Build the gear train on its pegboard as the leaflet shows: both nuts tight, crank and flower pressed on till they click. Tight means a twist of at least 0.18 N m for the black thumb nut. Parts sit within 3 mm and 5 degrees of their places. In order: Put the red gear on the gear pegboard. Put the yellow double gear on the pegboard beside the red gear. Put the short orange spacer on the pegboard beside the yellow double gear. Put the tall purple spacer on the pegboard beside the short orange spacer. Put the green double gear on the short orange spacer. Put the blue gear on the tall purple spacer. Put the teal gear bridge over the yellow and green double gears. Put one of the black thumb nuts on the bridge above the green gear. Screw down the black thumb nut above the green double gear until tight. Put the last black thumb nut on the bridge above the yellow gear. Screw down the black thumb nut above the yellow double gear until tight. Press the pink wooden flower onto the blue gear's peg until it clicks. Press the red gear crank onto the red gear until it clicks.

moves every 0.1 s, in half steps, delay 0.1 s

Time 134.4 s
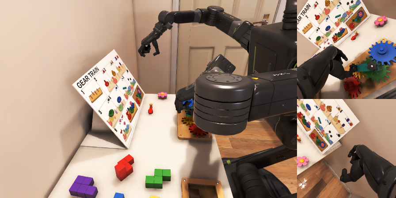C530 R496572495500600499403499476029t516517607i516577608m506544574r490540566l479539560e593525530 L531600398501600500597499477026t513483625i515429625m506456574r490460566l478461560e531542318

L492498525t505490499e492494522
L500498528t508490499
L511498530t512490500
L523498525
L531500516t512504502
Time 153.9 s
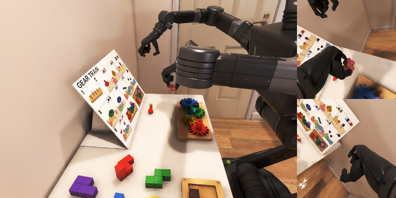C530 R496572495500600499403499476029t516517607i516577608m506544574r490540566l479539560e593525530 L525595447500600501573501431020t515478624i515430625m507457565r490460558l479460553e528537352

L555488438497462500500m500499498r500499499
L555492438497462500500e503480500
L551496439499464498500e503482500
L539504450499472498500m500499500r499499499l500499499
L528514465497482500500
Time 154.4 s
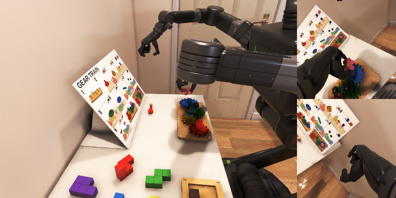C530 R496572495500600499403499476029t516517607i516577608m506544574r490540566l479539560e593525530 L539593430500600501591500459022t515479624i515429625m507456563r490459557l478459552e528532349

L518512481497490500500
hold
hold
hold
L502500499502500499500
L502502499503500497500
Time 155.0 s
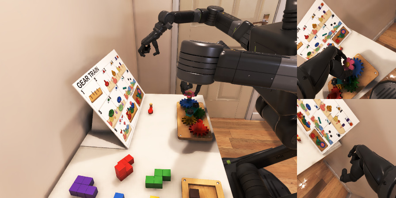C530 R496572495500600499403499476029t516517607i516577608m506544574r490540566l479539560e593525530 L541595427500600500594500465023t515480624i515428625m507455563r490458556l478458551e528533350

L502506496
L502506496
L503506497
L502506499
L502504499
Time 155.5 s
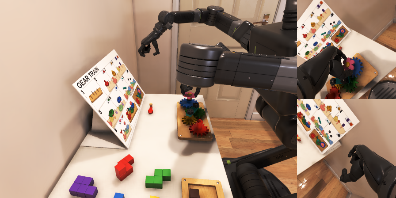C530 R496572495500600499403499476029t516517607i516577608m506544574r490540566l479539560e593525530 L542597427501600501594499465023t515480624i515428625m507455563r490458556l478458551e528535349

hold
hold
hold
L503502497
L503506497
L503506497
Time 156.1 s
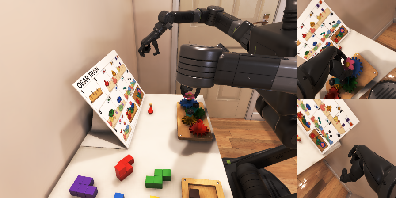C530 R496572495500600499403499476029t516517607i516577608m506544574r490540566l479539560e593525530 L542598427501600501594499465023t515480624i515428625m507455563r490458556l478458551e528535350

L503506497
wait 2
Lt501479495i503521495r500499500
L503502497t500493499i501507499
Lt500501500i500499500r500501500
Lt500501500i500499500r500501500
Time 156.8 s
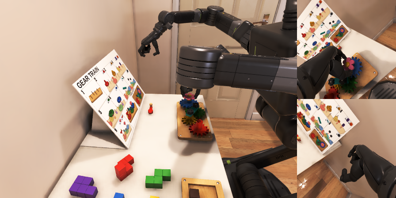C530 R496572495500600499403499476029t516517607i516577608m506544574r490540566l479539560e593525530 L542598427501600501594500465025t515480624i514427625m507455563r490457556l478458551e528536350

Lt500501500i500499500
Lt500502500i500499500
Lt500505500i500496500m500501502r500500501l500501501
Lt500509500i501491500m500501505r500502503
Lt500506500m500502507r500501506l501502505
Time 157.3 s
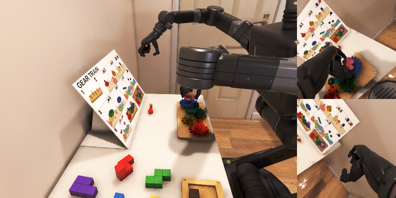C530 R496572495500600499403499476029t516517607i516577608m506544574r490540566l479539560e593525530 L542599427501600501594499465031t515485625i514422625m507455564r490458557l478458551e528536350

Lt500503500i501497500m500501507r500501504l501501503
L500492497m499500506r500500503l501501506
L502478499t500499500r500500502
L502462499r500500502l500501504
L502456499m500500501r500500502l500500502
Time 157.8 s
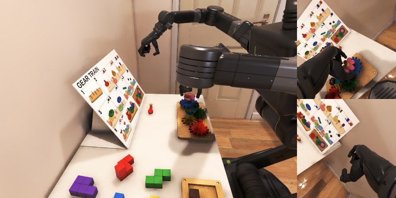C530 R496572495500600499403499476029t516517607i516577608m506544574r490540566l479539560e593525530 L542596427501600501594499465037t515489624i515417625m506456573r490460563l479460558e528535350

L500460497r500500502l500500501
L502476499r500500502
Lr500500502
hold
hold
hold
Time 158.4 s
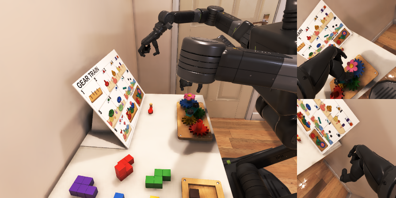C530 R496572495500600499403499476029t516517607i516577608m506544574r490540566l479539560e593525530 L542590427501600501594499465037t515489624i515417625m506457574r490460566l478461559e528531349

Lt500503501i501496501m500500506
Lt500510501i503488501m499497523
Lt500518500i505482500m499475544
Lt500519498i506484499m500443544
Lt501514498i506489498m501441527
Lm501465507
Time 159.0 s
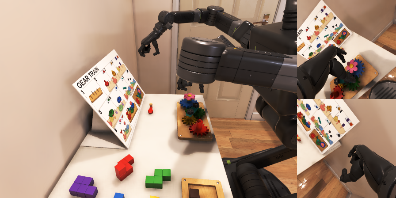C530 R496572495500600499403499476029t516517607i516577608m506544574r490540566l479539560e593525530 L542590427501600501594499465084t515508624i521398625m505420624r490460566l478461559e528531349

Li502497499m501485499
Lt500501500
L495498497t499497501i500504501m500501500
L473498496501496502500t500492502i500502501m500503500e500496487
L448500496501492502500t500485503i500504501m500507500r500500498l501500498e499498480
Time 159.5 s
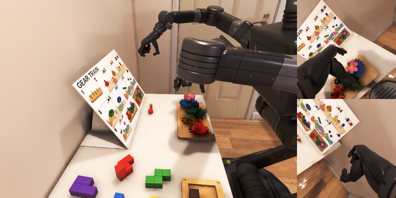C530 R496572495500600499403499476029t516517607i516577608m506544574r490540566l479539560e593525530 L541590427501600501594499465096t515511623i524398626m506397625r490460566l478461559e528531348

L423498493500490500500t500497500i500501499m500504500r500499500l501500500e500500474
L406498489500486500500t500496499i500507499m500507500r500500501e499504470
L399498489500486500500t500494499m500511500r500500501e500506477
L400502491498486501500t500490500i500504498m500512500e499510486
L398508492500486503500t500488500i500506499m500512500e498516494
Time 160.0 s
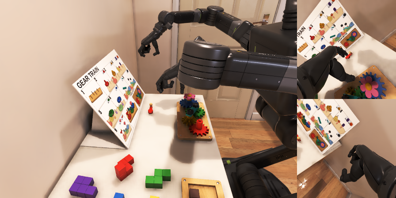C530 R496572495500600499403499476029t516517607i516577608m506544574r490540566l479539560e593525530 L517590425501600501597499476075t515498624i523408626m506408625r490460566l479461559e528532342

L405518494500484503500t500489500i500511500m500512500e497520503
L423540493500486500500t500490500i500512500m500512500e496528511
L445556496501488502500t500490500i500512500m500510500e496534514
L472558497500492503500t500492500i500510500m500505500
L493544501t500498500i500505500m500503500
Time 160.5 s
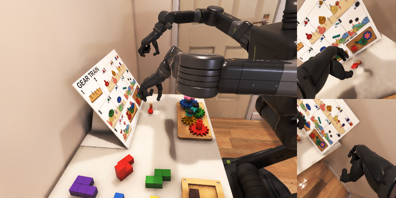C530 R496572495500600499403499476029t516517607i516577608m506544574r490540566l479539560e593525530 L496600424501600500599499488043t515482625i523422625m506426625r490460566l479461559e527538342

L501522502t500498500i500504500
Lt500494499i500503499m500505499r500500499
Lt500498500i500502500m500501500r499500500
Lt500493498i500504499m500503499r500500499
Lt500502500i500499500m500498500r500500501
hold
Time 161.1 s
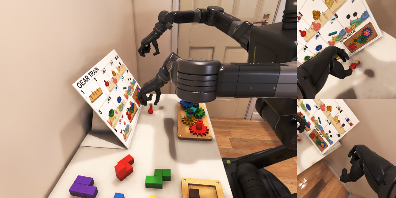C530 R496572495500600499403499476029t516517607i516577608m506544574r490540566l479539560e593525530 L496605424500600500599500489030t515475624i523430625m506430625r490460566l479461559e527542344

L503502497m500498501
L502520499
L499536498
L499540498
L502534499t500497501i500502501m500504500
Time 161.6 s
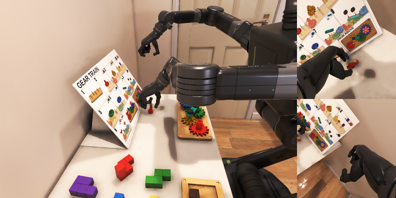C530 R496572495500600499403499476029t516517607i516577608m506544574r490540566l479539560e593525530 L496610424500600500599500489036t515479624i523428625m506428625r490460566l479461559e527544344

L502520499t500491501i500507501m500509500
L502508499t500488500i500511500m500511500
Lt500493500i500506500m500506500
Lt500495499i500506499m500504499
Lt500489496i500504498m500505497r500500498l500500499
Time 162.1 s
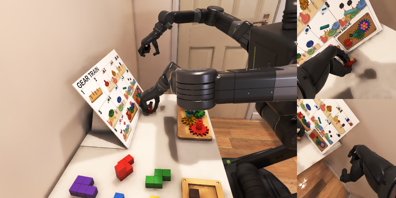C530 R496572495500600499403499476029t516517607i516577608m506544574r490540566l479539560e593525530 L496615425500600500599500489019t515471625i523436626m506436626r490460566l479461559e527548345

Lt502478492i499509497m500510495r500500497l500500497
Lt503472489i498511496m499513494
Li498512496m499514494r500500497
L503492497t501482494i499508498m500511496r500500497l501499498e501490502
L506470495i499509497l501499498e500478497
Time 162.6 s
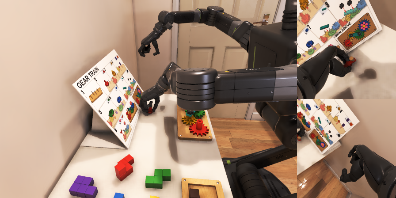C530 R496572495500600499403499476029t516517607i516577608m506544574r490540566l479539560e593525530 L496615425500600500599500489015t516467624i524437625m505437625r490460563l479460556e527548345

L512448490500498500500r500500497l501499498e500468490
L534438475500490500500r500500497l500500498e501466482
L553438460500482500500e503464475
L567452446500478500500t501479492i498509497m499512494r500499497l500500498e503470469
L572466439500476500500t502476491i498511497m499514494l500499498e503480469
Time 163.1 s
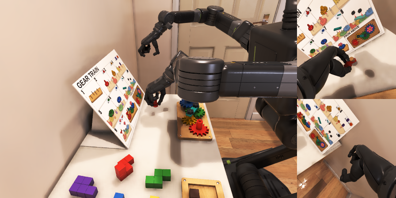C530 R496572495500600499403499476029t516517607i516577608m506544574r490540566l479539560e593525530 L504601418500600500600500497016t516468624i524438625m507437625r490460559l479460553e527540341

L575472434499476498500t502474489i498512496m499515493e504484466
L577474436499476498500r500499499l500499499e504486473
L578476434499476498500e505480478
L578478434499476498500t502475490r499499499e509454485
L579478436499476498500e515424496
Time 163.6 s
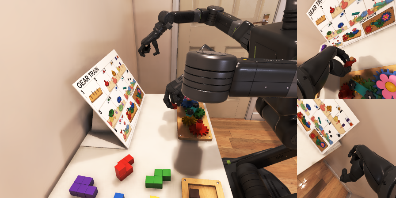C530 R496572495500600499403499476029t516517607i516577608m506544574r490540566l479539560e593525530 L524595401500600500598500519015t516467624i525438625m507437625r490459557l478458551e529534332

L582480439499474498500e520410509
L579488442499476498500i497511496r500498499e521418514
L570500446499478498500e511454514
L544520462499484498500t502476491m499514494e500494516
L519532482499492498500
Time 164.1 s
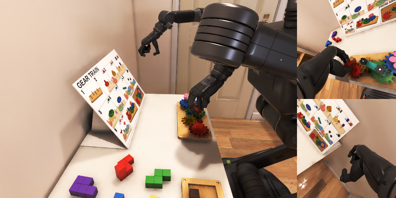C530 R496572495499600499403499476029t516517607i516577608m506544574r490540566l479539560e593524530 L543592386499600500592500539015t516468624i524438625m507437625r490457556l478458551e533516333

L505520493
L503504497t501483495i499507498m499510496
hold
hold
Lt501483494
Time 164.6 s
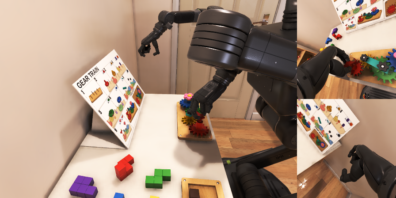C530 R496572495500600499403499476029t516517607i516577608m506544574r490540566l479539560e593525530 L544596385500600500591500541016t516468624i524438625m506437625r490457556l478458551e532518335

hold
hold
hold
L503500497
L504504499503500500500t501482494i498508497
L504506499
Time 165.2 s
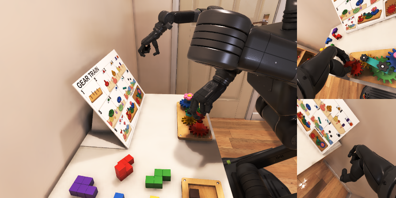C530 R496572495500600499403499476029t516517607i516577608m506544574r490540566l479539560e593525530 L544596385500600500591500541016t516468624i524438625m505437625r490457556l478458551e532518335

L503508497503498500500
L503508497
L503506497
hold
L502502499t501479493i499510497m500512495
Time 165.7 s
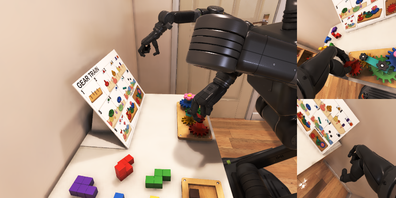C530 R496572495500600499403499476029t516517607i516577608m506544574r490540566l479539560e593525530 L545598385500600502591500542016t516468624i523438625m505437625r490457556l478458551e531520335

Lt501477491i498511496m500513494
Lt502474490i498512496m500514494
hold
hold
L502500496503500500500
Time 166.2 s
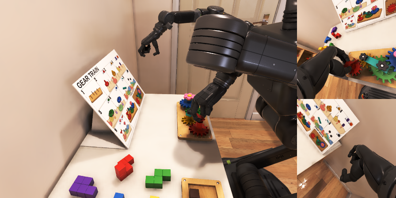C530 R496572495500600499403499476029t516517607i516577608m506544574r490540566l479539560e593525530 L545598385500600502591500542015t516468624i523438625m505437625r490457556l478458551e531520335

hold
L500502497502500499500
Lt500482494i499508498m500510496
L502500499
hold
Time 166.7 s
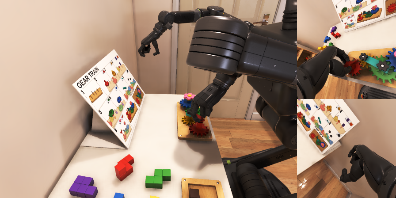C530 R496572495500600499403499476029t516517607i516577608m506544574r490540566l479539560e593525530 L544599385500600503591499541015t516468624i523438625m505437625r490457556l478458551e531521334

hold
hold
L502500499t500483494
L503504497
L503506497
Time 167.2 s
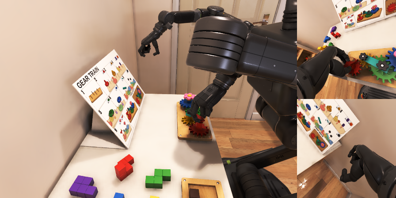C530 R496572495500600499403499476029t516517607i516577608m506544574r490540566l479539560e593525530 L545599385500600503591499541016t515468624i524438625m505437625r490457556l478458551e531521335

L502506499
hold
Lt501479493i498509497m500512495
L503502497t502476491i498510496m500513494
Lt502474490i498512496m500514494
Lt501480493i499509497m500511496
Lt500493498i499503499m500504499
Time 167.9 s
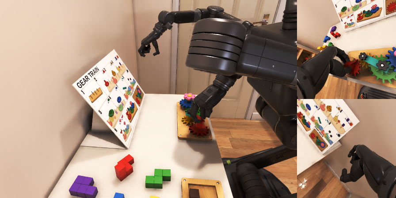C530 R496572495500600499403499476029t516517607i516577608m506544574r490540566l479539560e593525530 L545600385500600503591499541016t515469624i524438625m506437625r490457556l478458551e531522335

L503500497t500501500i500499500m500499500
Lt500501500i500498500m500499500
Lt500502500i500498500m500498500
Lt500502500i500498500m500498500
Lt500506500i499494500m500494500r500501501l500501501
Lt500508500i500492500m500492500r500501502l500500503
Lm500494500r500502506l500501504
Lm501498500r500501504l501503504
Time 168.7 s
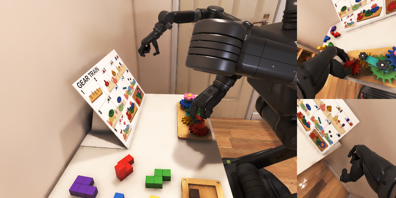C530 R496572495500600499403499476029t516517607i516577608m506544574r490540566l479539560e593525530 L545600385500600503591499541033t515477624i524430625m506429625r490458557l478459553e531522335

L500494497t500501500r500502506l501502505
L500472497r500501505
L502448496
L499426486500502500500l500500502
L494416474500506500500r500500501e538444439
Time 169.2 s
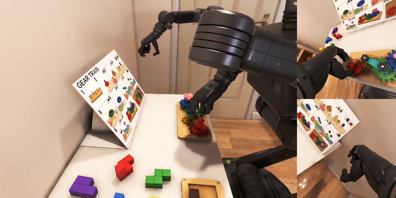C530 R496572495500600499403499476029t516517607i516577608m506544574r490540566l479539560e593525530 L545593385500600503591499541036t515479624i524428625m507428625r490460565l479461559e532518333

L485422463498510501500
L489456470497508500500
L496486485
L499498498
hold
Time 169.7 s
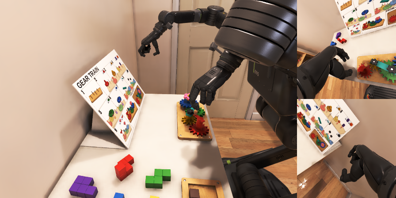C530 R496572495500600499403499476029t516517607i516577608m506544574r490540566l479539560e593525530 L542580379500600502593499536036t515479624i524427625m507428625r490460566l478461560e540509318

hold
hold
hold
hold
hold
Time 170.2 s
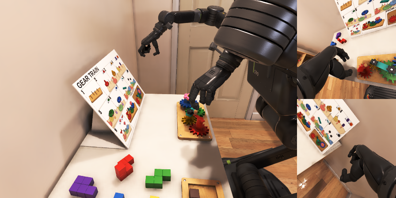C530 R496572495500600499403499476029t516517607i516577608m506544574r490540566l479539560e593525530 L542580379500600502593499536036t515479624i524427625m507428625r490460566l478461560e540509319

hold
hold
hold
hold
hold
